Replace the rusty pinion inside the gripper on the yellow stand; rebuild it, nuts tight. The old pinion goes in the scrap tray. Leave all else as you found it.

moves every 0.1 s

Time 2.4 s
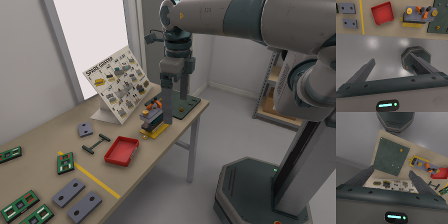C536 R504585478500600500462500408128e565544531 L504585370500600500538500592128e559512305

R502499501 L502499501
B501502505
B503508517
R501499499 L500499499 B506515532
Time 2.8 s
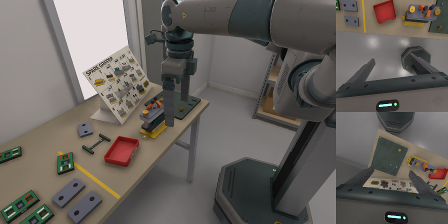C536 R501585472500600499465499406128e562544528 L505585365500600499535501594128e561512302

B509523547
L499501496 B511529559
B512532567
B512533570
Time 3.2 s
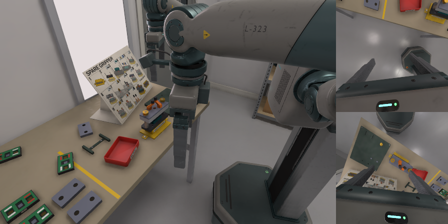C536 R486586434500600500482500402128e538545503 L509586328500600500518500598128e574512280

B511533569
B511531564
B509526555
B507519542
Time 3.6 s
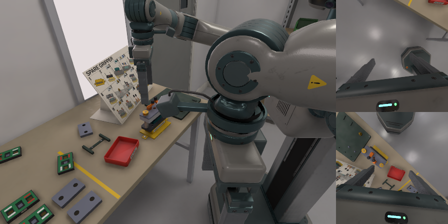C536 R479586394500600501500501400128e517544470 L520586294500600501500499600128e594512257

B505511526
hold
hold
hold
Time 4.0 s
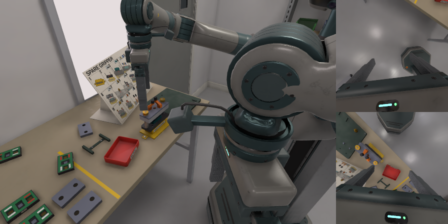C536 R478585389500600500503500400128e512544462 L523585290500600500497500600128e599511253

hold
hold
hold
hold
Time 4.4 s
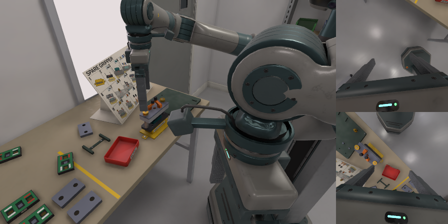C536 R478585388500600500503500400128e512544462 L523586289500600500497500600128e599512253

hold
hold
hold
hold
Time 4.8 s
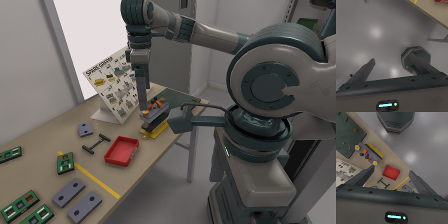C536 R478585388500600500503500400128e512544462 L522585290500600500497500600128e599512253

R502500507500511500460e503492508
R503502515500523500460e506480516
R505504526500539500460e509476529
R506506534500551500460e509482535
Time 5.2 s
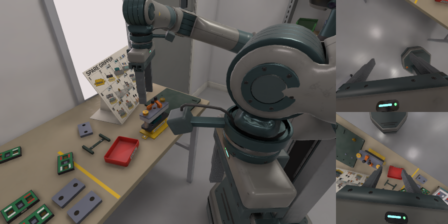C536 R479587393500600500474500403056e514540467 L522585290500600500497500600128e599512253

R507507540499559500463
R507508544500562500500
R508509546500563500500
R509509546500563500500
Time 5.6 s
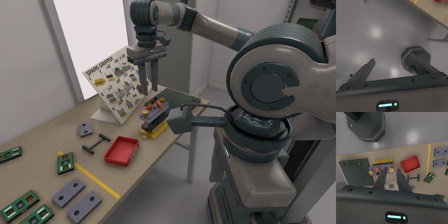C536 R481590407500600500418500443034e517537481 L522585290500600500497500600128e599512253

R509509547500563500500
R509509546500563500500e515496542
R508510544500563500500e515495538
R508511540500562500500e515496534
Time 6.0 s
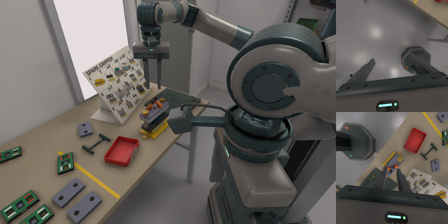C536 R484593422500600500401500511034e522535495 L522585290500600500497500600128e599512253

R506513531500554500500e511499526
R505513522500543500500e508500518
R503509512500527500500
hold
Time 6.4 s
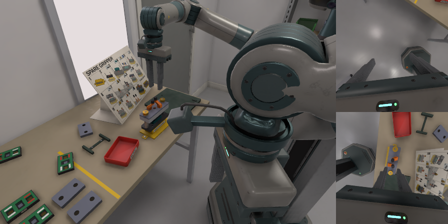C536 R485597428500600500415500553034e525535503 L522585290500600500497500600128e599512253

R501501502500505500500
hold
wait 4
R502498502
hold
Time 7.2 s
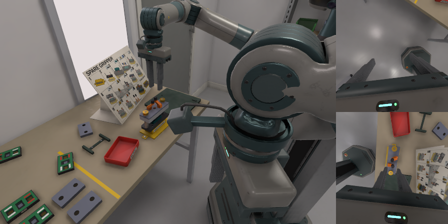C536 R485597429500600501418500557034e525535503 L522585290500600500497500600128e599512253

hold
hold
hold
R500508500
R500517500499499500500
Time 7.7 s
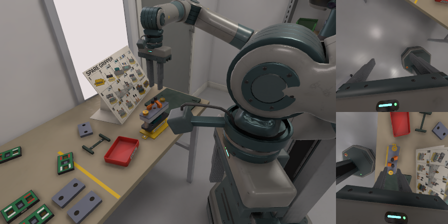C536 R485597429500600501418500557034e525535503 L522585290500600500497500600128e599512253

R499525499
R499526500
R500524500499499500500
R501520500
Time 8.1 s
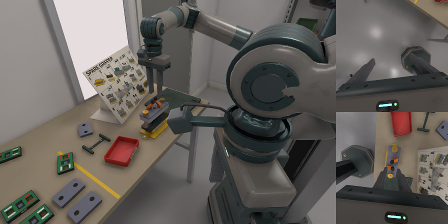C536 R484606428500600500417500556034e524539504 L522585290500600500497500600128e599512253

R501515500
R501511500
R501507501
R501505501
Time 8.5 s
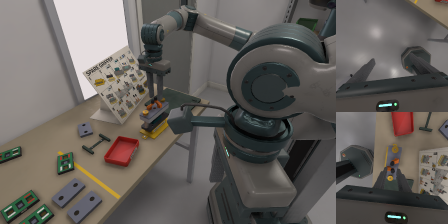C536 R484610428500600499417501555034e523542504 L522585290500600500497500600128e599512253

hold
R501501501
hold
R501500501500500500466
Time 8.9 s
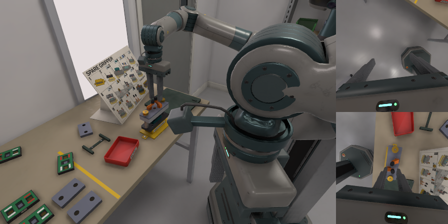C536 R484611428500600499417501555034e523543505 L522585290500600500497500600128e599512253

hold
hold
hold
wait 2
R501496501
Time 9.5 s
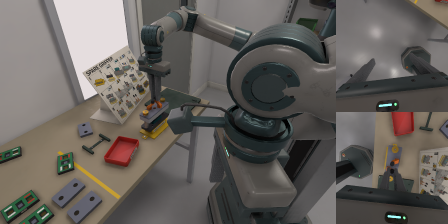C536 R484611428500600499417501555014e523543504 L522585290500600500497500600128e599512253

R501493501
R501489501
R501486501
R501479501
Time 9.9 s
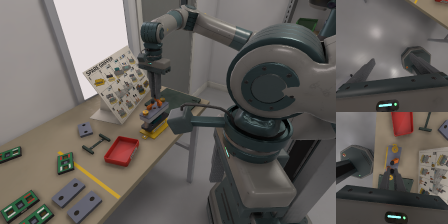C536 R484608428500600499417501555014e523541504 L522585290500600500497500600128e599512253

R501473503
R502475516
R504483532e514493522
R505494547
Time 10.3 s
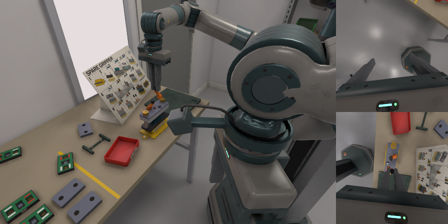C536 R485601434500600499417500555014e526538507 L522585290500600500497500600128e599512253

R505503556
R505515558
R505525556
R505532554501501500500
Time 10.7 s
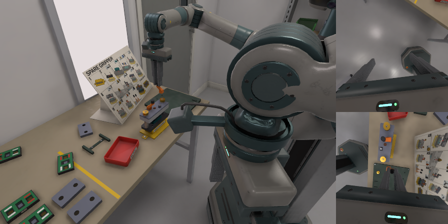C536 R486606452500600499417501555014e533542521 L522585290500600500497500600128e599512253

R504535552
R505536551e522522533
R505536550e523521531
R505535547e522521528
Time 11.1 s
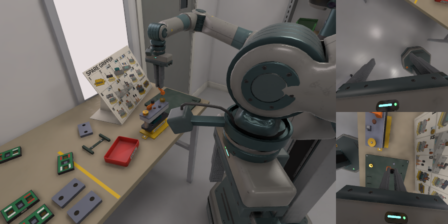C536 R487618469500600500417500556014e541550533 L522585290500600500497500600128e599512253

R504534542e520520524
R503529532
R502525522
R502516512
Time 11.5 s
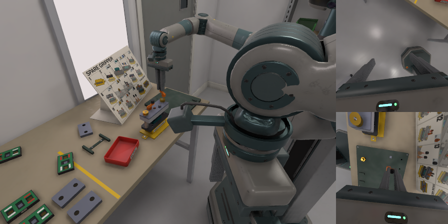C536 R488628479500600499417500556014e547555540 L522585290500600500497500600128e599512253

hold
hold
hold
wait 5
R501504499
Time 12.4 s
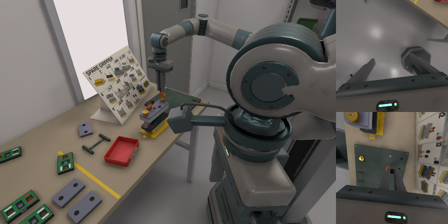C536 R488630480500600500417500556014e548557541 L522585290500600500497500600128e599512253

R501510500
R501515500
R501516500
R501515500
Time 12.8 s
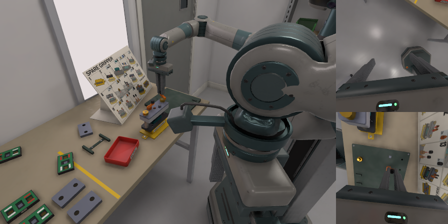C536 R488634480500600500417500556014e547558541 L522585290500600500497500600128e599512253

R501513500
R501510500
R501506500
R501503500
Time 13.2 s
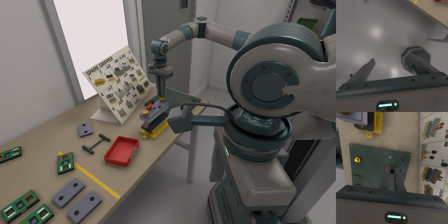C536 R488638480500600500417500556014e547560541 L522585290500600500497500600128e599512253

hold
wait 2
R501500500500500500520
hold
hold
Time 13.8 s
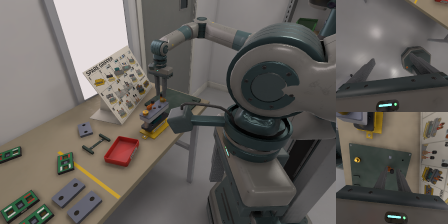C536 R488638480500600500417500556034e547561541 L522585290500600500497500600128e599512253

hold
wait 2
R501496501
R501493501
R501488500
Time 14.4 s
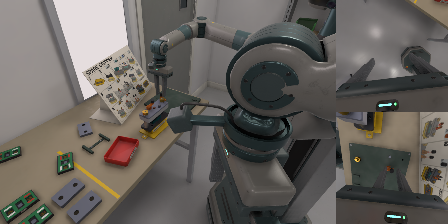C536 R488637480500600500417500556034e547560541 L522585290500600500497500600128e599512253

R501484499
R500478493
R498473484
R496468469e482481480
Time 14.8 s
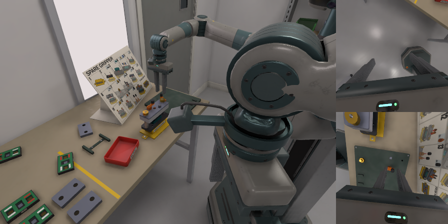C536 R488630477500600500417500556034e546558540 L523585290500600500497500600128e599512253

R494465455e475476471
R494463446
R493463442
R493464440
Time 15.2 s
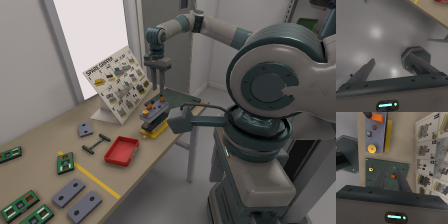C536 R485618460500600500417500556034e538550529 L522585290500600500497500600128e599512253

R493465439
R493466439
R493468439
R494474440e476481449
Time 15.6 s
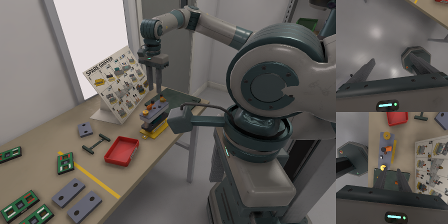C536 R483609442500600500417500556034e528543514 L522585290500600500497500600128e599512253

R494480444
R495489452
R496496464
R498500479
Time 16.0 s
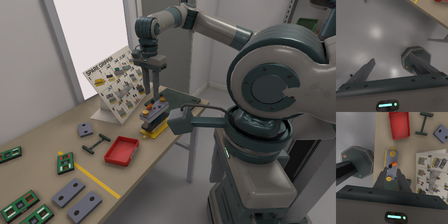C536 R480604424501600500417500556034e522539499 L522585290500600500497500600128e599512253

hold
hold
R501499500
hold
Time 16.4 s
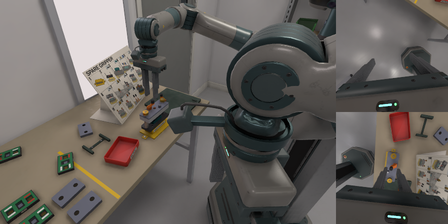C536 R480604422500600500417500556034e521539497 L523585290500600500497500600128e599512253

hold
R501507501
R501513501
R501517501
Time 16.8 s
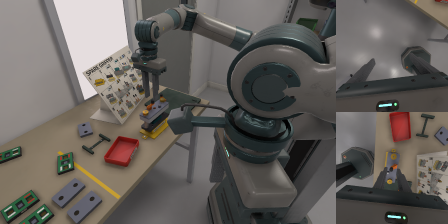C536 R480607422500600500417500556034e521540497 L523585290500600500497500600128e599512253

R501516501
R501512501
R501508501
R501504501
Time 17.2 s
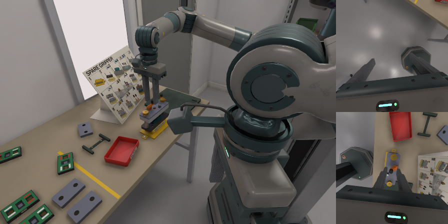C536 R480611422500600500417500556034e520542497 L522585290500600500497500600128e599512253

hold
hold
hold
R501499501500500500466
hold
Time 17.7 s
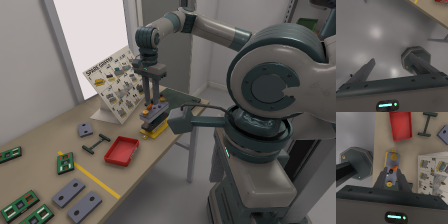C536 R480611422500600500417500556019e520543498 L522585290500600500497500600128e599512253

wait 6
R501499502
hold
hold
R501496501
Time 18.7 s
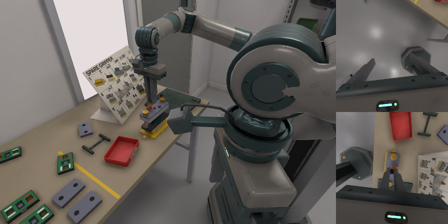C536 R480611422500600500417500556014e520543498 L522585290500600500497500600128e599512253

R501493501
R501489501
R502487502
R503483508
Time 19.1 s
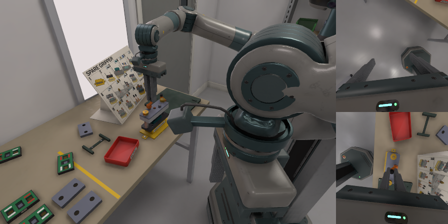C536 R480609422500600500417500556014e520542498 L522585290500600500497500600128e599512253

R504482516
R507487531
R509495545e518500537
R510504555e522505545
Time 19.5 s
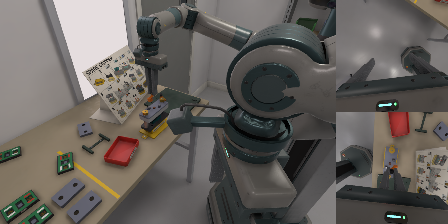C536 R482604430500600500417500556014e524540505 L522585290500600500497500600128e599512253

R511511558500501500500
R511520556
R511527552
R510534549
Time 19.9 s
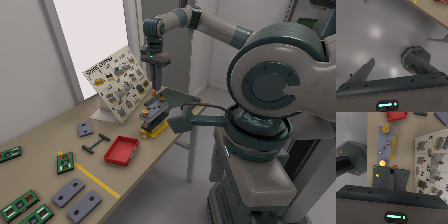C536 R485610449500600500418500557014e532544520 L523585290500600500497500600128e599512253

R510537547
R509537543
R508536538e519519527
R506531529
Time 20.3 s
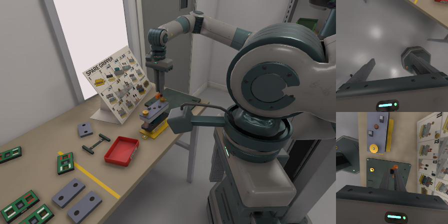C536 R488622463500600500418500557014e539552531 L522585290500600500497500600128e599512253

R505526519
R503516510
hold
hold
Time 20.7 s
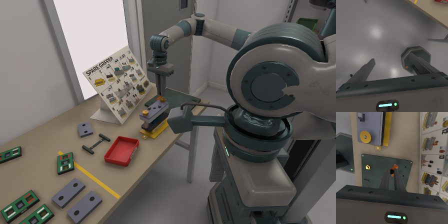C536 R489629468500600500418500557014e541555535 L522585290500600500497500600128e599512253

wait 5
R501499499
hold
hold
hold
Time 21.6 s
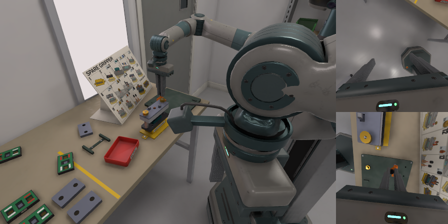C536 R489630468500600500418500557014e541555534 L522585290500600500497500600128e599512253

hold
R501505501
R501511501500499500500
R501516501
R501516500
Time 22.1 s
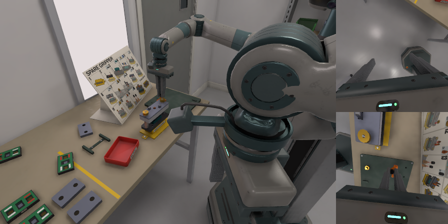C536 R489632468500600500417500556014e541557534 L522585290500600500497500600128e599512253

R501515500
R501513500
R501509500
R501506500
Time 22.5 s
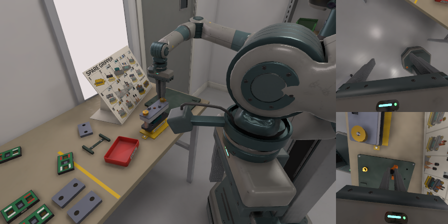C536 R489637468500600500417500556014e540559534 L522585290500600500497500600128e599512253

hold
hold
hold
R501500501500500500520
